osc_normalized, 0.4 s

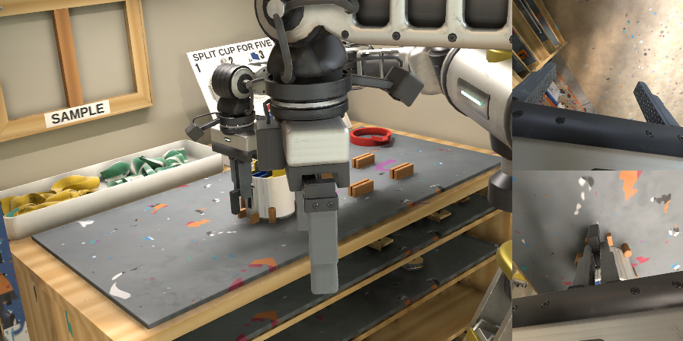R 427 -314 931, 0 0 -100, 60 -80 0, 9. L 358 317 1119, 0 0 -100, 0 100 0, 110. Base. Camera 410 838 1377, -1 -94 -33, -100 3 -7

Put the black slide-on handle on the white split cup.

[0.000, 0.000, -0.003, 0.000, 0.000, 0.000, 0.45, 0.000, 0.000, 0.000, 0.000, 0.000, 0.000, -1.00, 0.000, 0.000, 0.000]
